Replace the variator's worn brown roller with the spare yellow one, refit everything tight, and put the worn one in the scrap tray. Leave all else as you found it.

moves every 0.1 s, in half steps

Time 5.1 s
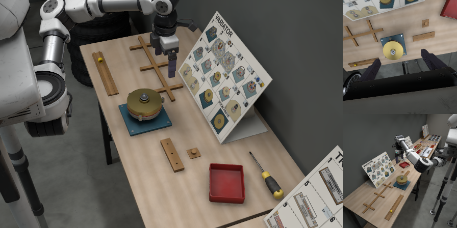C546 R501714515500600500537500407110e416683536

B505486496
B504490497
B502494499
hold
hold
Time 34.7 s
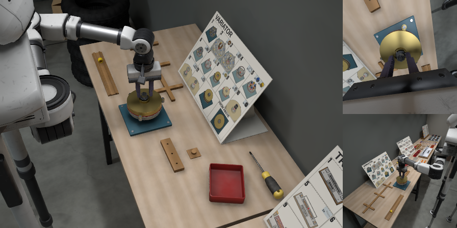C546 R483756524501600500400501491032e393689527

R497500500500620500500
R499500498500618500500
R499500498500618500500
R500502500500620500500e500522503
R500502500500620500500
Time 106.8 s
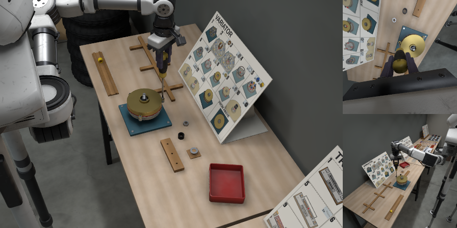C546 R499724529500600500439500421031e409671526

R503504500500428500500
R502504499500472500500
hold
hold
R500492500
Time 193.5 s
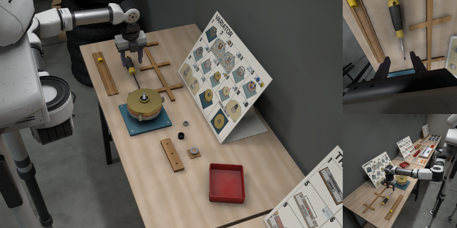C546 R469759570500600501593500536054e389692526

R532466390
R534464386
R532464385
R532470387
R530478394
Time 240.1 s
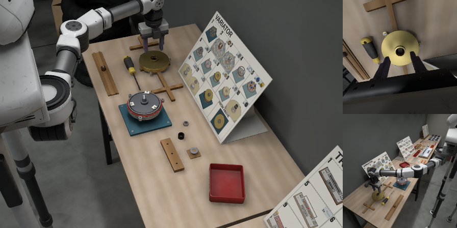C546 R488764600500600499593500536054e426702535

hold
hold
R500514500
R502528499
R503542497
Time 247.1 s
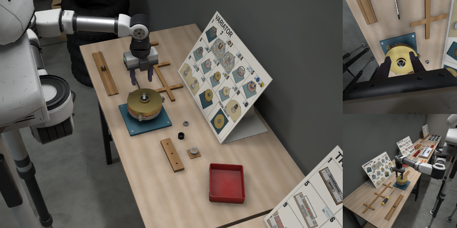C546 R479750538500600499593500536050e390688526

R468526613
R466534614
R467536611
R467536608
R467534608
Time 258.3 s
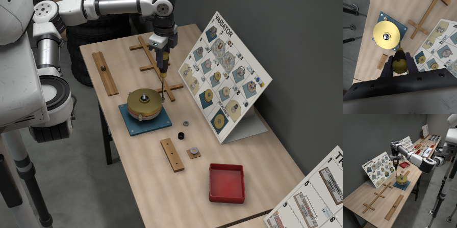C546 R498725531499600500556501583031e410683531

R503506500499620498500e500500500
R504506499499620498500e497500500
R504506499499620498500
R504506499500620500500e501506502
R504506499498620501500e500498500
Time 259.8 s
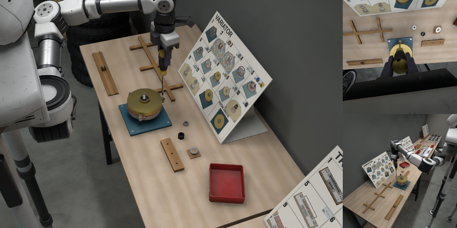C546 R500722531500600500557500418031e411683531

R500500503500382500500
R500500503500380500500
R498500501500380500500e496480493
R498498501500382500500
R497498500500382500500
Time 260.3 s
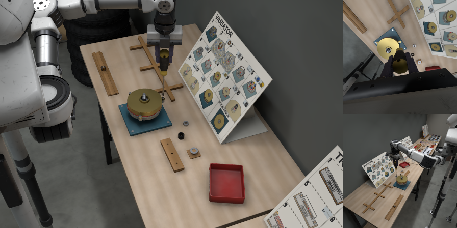C546 R500722531499600500599501513031e410675528

R494498500500382500500e493484492
R496498498500382500500e495492497
R497500500500382500500e496504501
R496500498500380500500e496498498
R496502495500380500500e496506501
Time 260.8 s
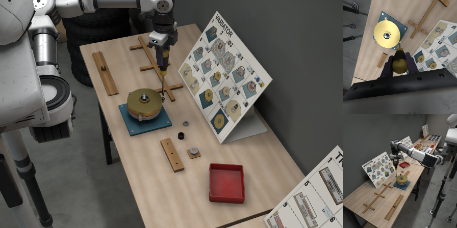C546 R498722531500600499534501594031e408673527

R499500496500382500500e499498498
R500500497500382500500e498504501
R500498497500380500500e499496498
R500498497500380500500e501504502
R500500497500382500500e500500500
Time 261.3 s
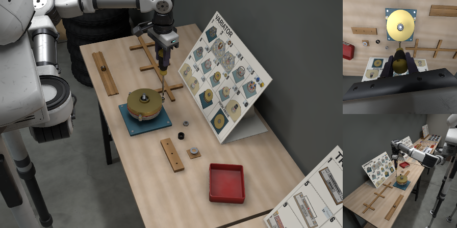C546 R498722530500600499433501574031e408673527

R503502497500382500500e503506503
R503500497501380502500e503496500
R503500497500380500500e503494497
R503504497500390500500e502498499
R502512499500430500500e502516506
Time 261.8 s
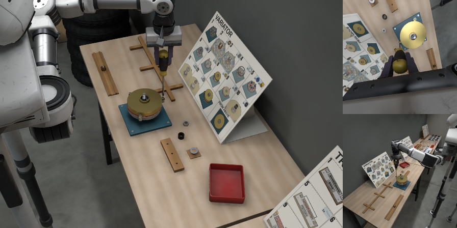C546 R499723529501600500401501487031e409673527

R501518502e504524510
R501514502500496500500e502520509
hold
hold
hold
R500502503502548499500
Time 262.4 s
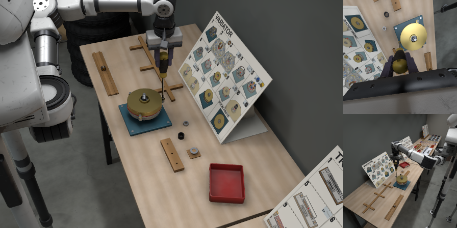C546 R499725529500600500403500476031e409676528

R497502503502598499500
R498502504502618499500
R500504506500620497500
R500504506500620497500e498516504
R500504506500620497500e496508501
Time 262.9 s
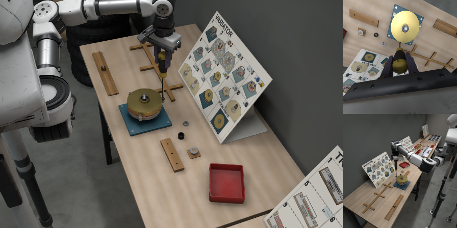C546 R498725530500600499426500567031e410683531

R501504504502620499500
R501502504502622499500e496498498
R503502503500622497500
R503504503500620497500e496496498
R504504502500620497500e499496498
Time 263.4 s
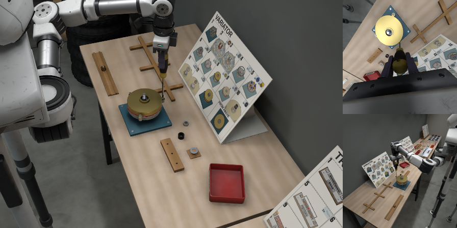C546 R498725531499600500526501597031e410683531

R503504503499620498500
R504504502499620498500e500500500
R504504502499620498500
R504502499500620500500e500498500
R503502500500620500500e499494498
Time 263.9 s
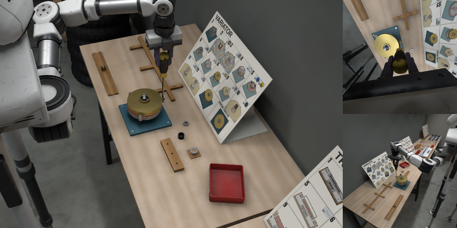C546 R499725531499600500598501521031e410683531

R503502500500618500500
R502502499500618500500e498504501
R502502499500620500500e499496498
R500502497500620500500
R500502497500618500500
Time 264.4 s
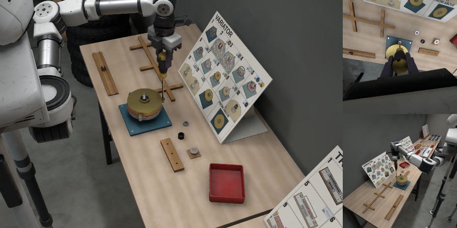C546 R500725531500600500564500423031e411684531

R500500497501610502500
R500492500500570500500
R498482501500520500500
R498482501500456500500
R498490501501408502500
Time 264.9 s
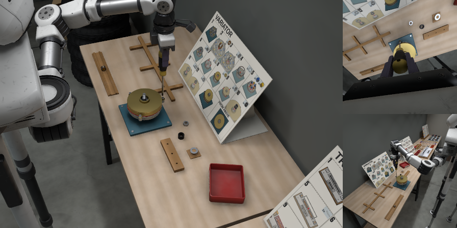C546 R499722530500600500529500404031e412686532

R500498503500384500500e492460488
R500500503500382500500
R498500501500382500500
R498498501500382500500e495474491
R498498501500380500500
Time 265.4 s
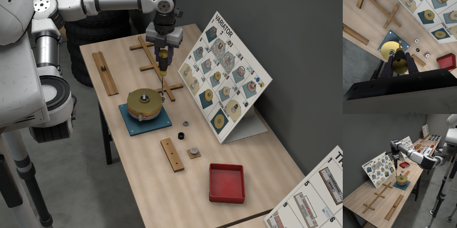C546 R499722531499600500598501480031e410677529

R496500501500380500500
R496500501500382500500e492474488
R497498500500382500500e496496498
R499500498500382500500e497498500
R499500498502382499500e497506503
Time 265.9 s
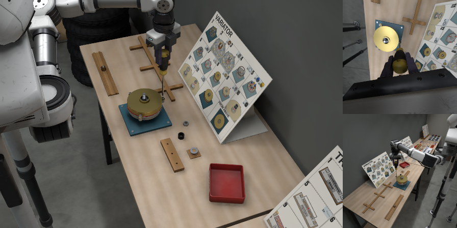C546 R498722531499600499563501578031e409672527

R499500498502380499500e499498498
R500500497500380500500e498504501
R500500497500382500500e499498498
R500500497500382500500e500508503
R499500496500380500500
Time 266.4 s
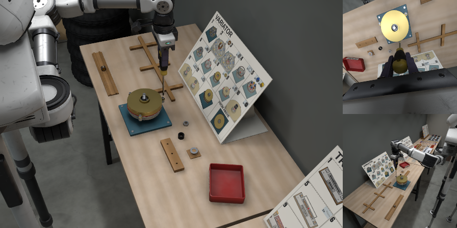C546 R498722531500600500460500592031e408673527

R502500496500380500500e500500500
R500500497500382500500e499496498
R500502497500382500500e499498498
R500502497500380500500e501510504
R503504497500388500500
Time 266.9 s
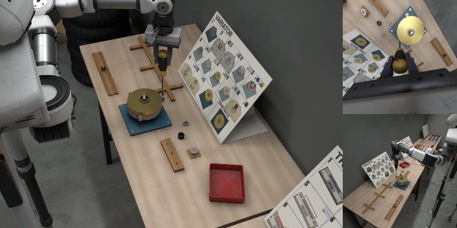C546 R498723530500600500402500518031e408673527

R504510499500430500500
R502516499500474500500
R500512500
hold
hold
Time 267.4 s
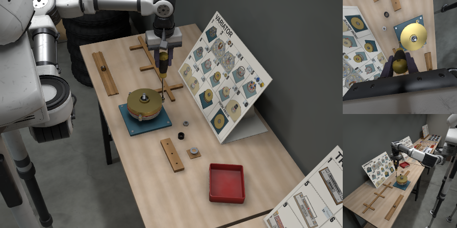C546 R499725529500600500403500476031e409672527

hold
R500504503500548500500e501524510
R500504503500596500500
R498504504502618499500
R498504504502620499500
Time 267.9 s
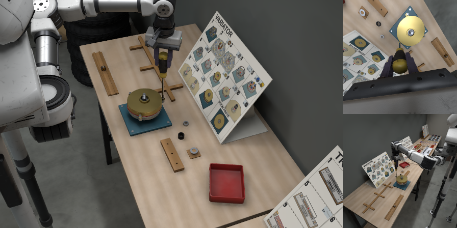C546 R498725530500600499402500519031e409678529

R498504504500620497500
R501504504500620497500
R501504504502622499500e498508501
R503504503502622499500
R503504503500620497500e496498498
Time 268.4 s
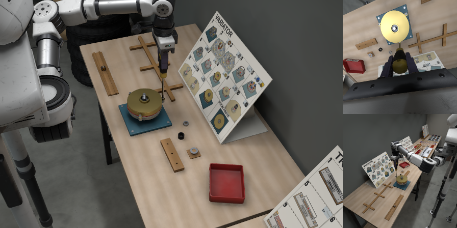C546 R498725531499600500483500598031e410683531

R503502503499620498500e497500500
R503504503499620498500e500510503
R503504503499620498500e497500500
R503504503499620498500
R503504503499620498500e500500500
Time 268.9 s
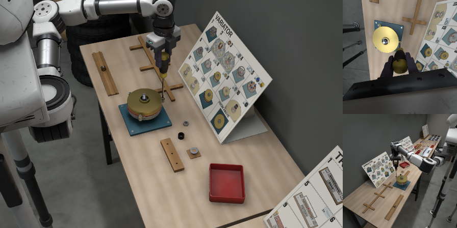C546 R499725531499600500579501561031e410683531

R503504500500620500500e499496498
R503504497500620500500
R503504497500622500500e500500500
R502504499498622501500e500498500
R502504499498620501500e501504502
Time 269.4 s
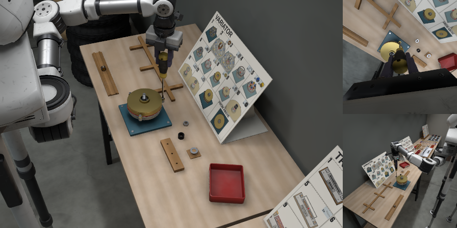C546 R499725531500600500590500457031e410683531

R500504497500620500500e499496498
R500504497500620500500
R500504497500612500500
R502492499500572503500
R501482502500520503500
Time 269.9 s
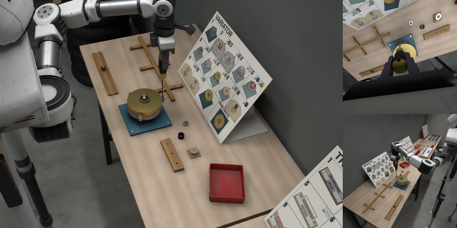C546 R500725530500600500518500402031e411686532

R501482502500456500500e499472493
R500492503502408499500
R498498504500386500500
R500498503499382498500
R500498503500380500500e495476491
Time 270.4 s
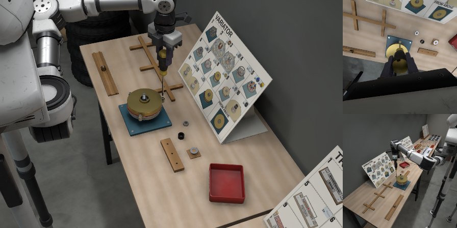C546 R500722531500600500580500441031e410678529

R497498503500380500500
R496500501500382500500
R494500500500382500500e493482492
R496500498500382500500e495494497
R497500500500382500500e496504501
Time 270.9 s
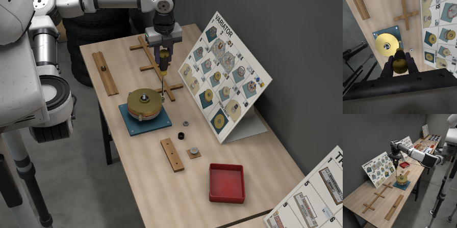C546 R499722531499600500594501534031e409673527

R497500500500382500500e497500500
R497500497500380500500e496504501
R497500497500380500500e497500500
R499498498500382500500e497494497
R500498497500382500500e499496498
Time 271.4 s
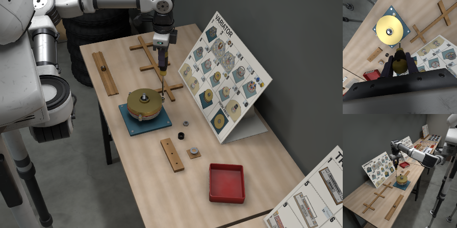C546 R498722531500600499503501600031e408672527

R500498497500380500500e499498498
R500500497500380500500e500502500
R500502497500380500500e499496498
R502502496500382500500e501504502
R500502497501382502500e503506503
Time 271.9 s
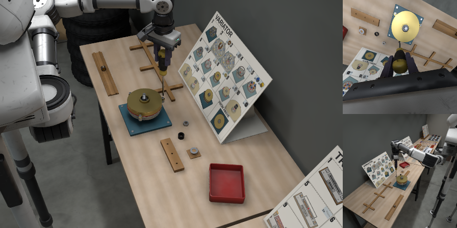C546 R498723530501600499413501548031e408672527

R503502497501382502500e503506503
R504502499500388500500e503506503
R503510497500428500500
R502518499
R502514499500496500500
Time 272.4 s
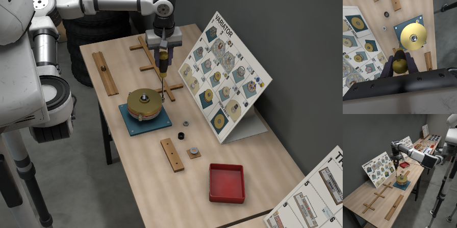C546 R499724529500600500403500476031e409674528

hold
hold
R500504503500550500500
R498504504500598500500
R498504504500618500500
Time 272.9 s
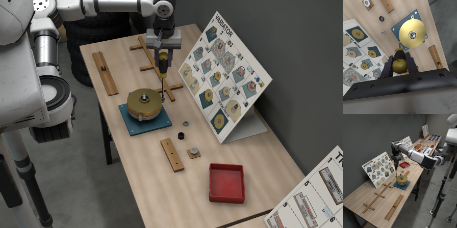C546 R498725530500600500400500509031e409677529

R498504504500620500500
R498504504500622497500
R498504504500620497500e495516504
R501504504500620497500
R501502504502622499500e500510503
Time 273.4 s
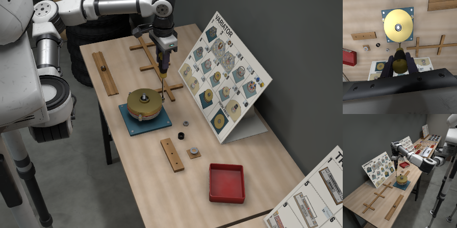C546 R498725530500600499461500592031e410683531

R501502504502622499500e499496498
R503504503499620498500
R503504503499620498500e499496498
R503504500499620498500e499494498
R503504500499620498500
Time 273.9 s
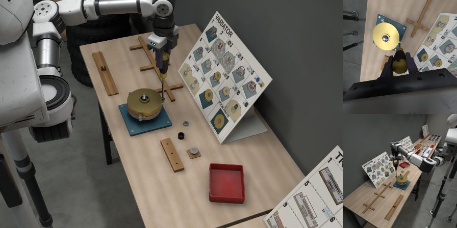C546 R498725531499600500564501576031e410683531

R503504500500620500500e500500500
R504504502499620498500
R503504500499618498500e501508502
R504504499500620500500e502496499
R504504499500620500500
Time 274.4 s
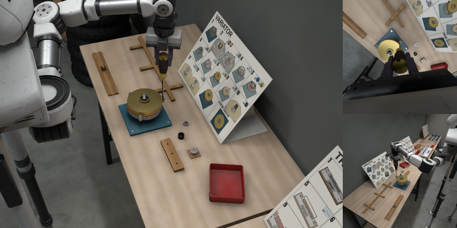C546 R499725531500600500599500489031e410683531

R502504499500620500500e499494498
R502504499500620500500e499494498
R502504499500618500500
R502502499500610500500
R500492500500572500500
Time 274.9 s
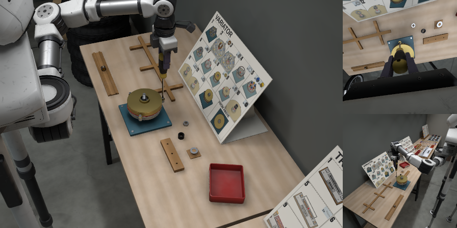C546 R500725530500600500528500404031e411686532

R498480501500520500500
R498482501500456500500
R498492501500408500500
R498500501500386500500e492462488
R498500501500382500500
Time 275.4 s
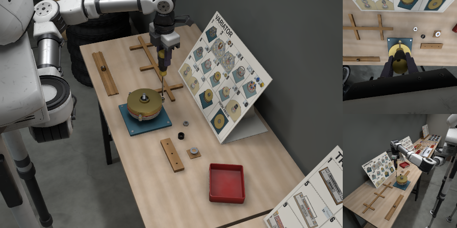C546 R499723531500600500566500425031e410681530

R498496501500382500500e494470490
R497498503500380500500
R497498503500380500500
R498498501500382500500
R499500498500382500500e497494497
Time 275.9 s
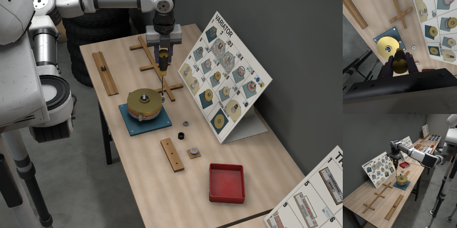C546 R499722531500600500597500523031e409672527

R497502500500382500500e497502500
R499502498500382500500e498510504
R497498497500380500500e497498500
R499500496500380500500e497506503
R497500497500382500500e499498498
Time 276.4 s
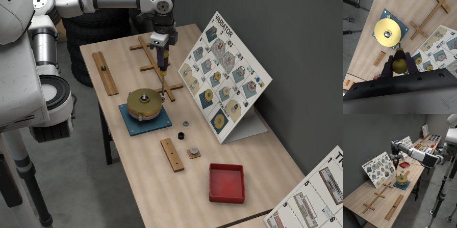C546 R498723531500600500524500597031e408673527

R499500496500382500500e498506501
R500500497500380500500
R502500496500380500500e500500500
R500500497500382500500e500498500
R502502499500382500500e500498500
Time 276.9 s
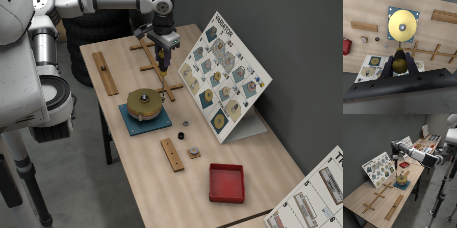C546 R498723530500600499425501566031e408673527

R501502502500380500500e503508503
R503502500500380500500e504504502
R503504500500390500500e503500500
R502510499501430502500e504510505
R502518499500474500500e504526510
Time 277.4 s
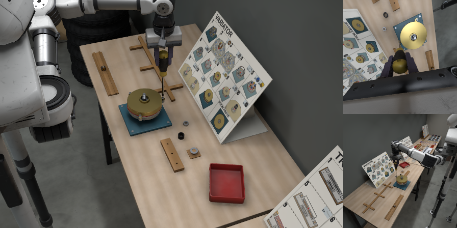C546 R499724530501600500402501481031e409674527

R502514499500496500500
hold
hold
hold
R501506502500548500500
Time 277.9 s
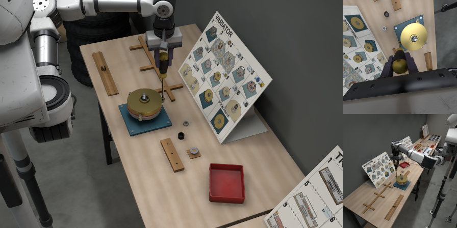C546 R499725529500600500403500476031e409676528

R498506501500598500500
R497504503500618500500
R497504503499620498500
R498504504499622498500e498526507
R498504504500622500500e496506501
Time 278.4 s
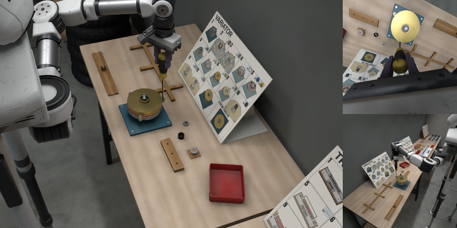C546 R498725530500600499426500567031e410683531

R498504504502620499500
R500504503502620499500e496498498
R501502504500622500500e497500500
R503502503500622500500e501504502
R503504503500620500500e499494498
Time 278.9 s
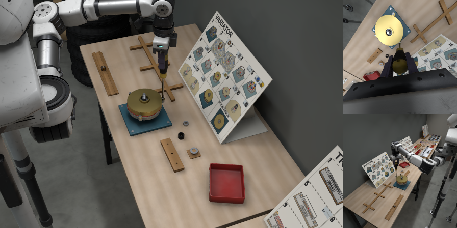C546 R498725531499600500526501597031e410684531

R503504503499620498500
R503504503499620498500e497500500
R503504503500620500500e497500500
R503504500500620500500
R503504500500622500500e500500500
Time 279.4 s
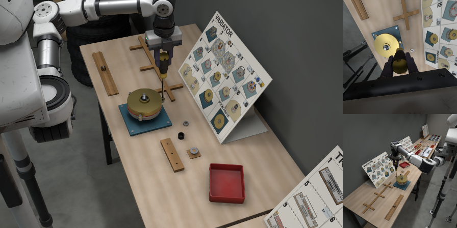C546 R499725531499600500598501522031e410684531

R503504500500622500500e499494498
R503504500500620500500e500500500
R503504500500620500500e500500500
R503504500500620500500
R502504499500620500500e504516505
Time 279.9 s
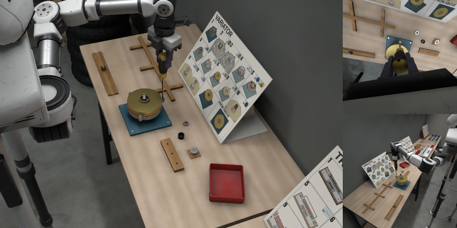C546 R500725531500600500564500423031e411684531

R502500499500612500500
R500490500500572500500
R500478500502520499500
R500482500502456499500
R498492501500408500500
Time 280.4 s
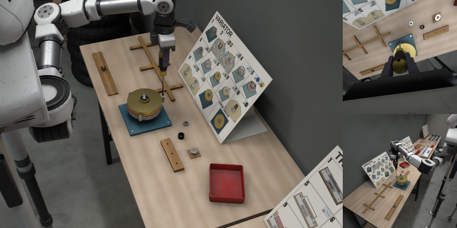C546 R500723531500600501530500405031e411685531

R498500501500386500500
R498500501500382500500
R498500501500382500500
R497500500500382500500e495476491
R496500501500380500500
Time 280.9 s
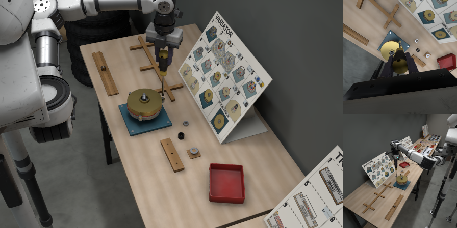C546 R499723531499600501598501480031e410677529

R496500501499380498500
R497498500499382498500e495478491
R499498498500382500500e497492497
R499500498500382500500e497500500
R499500498500382500500e497502500
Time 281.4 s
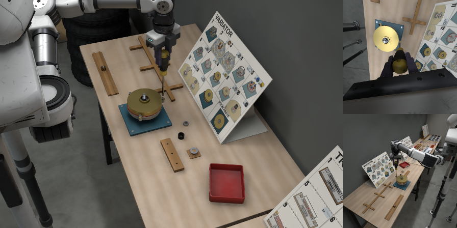C546 R498723531500600500563500578031e408673527

R499500498500380500500e498502501
R499500498500380500500e500500500
R500500497500382500500e500500500
R500500497500382500500e500502500
R500500497500380500500e501502502
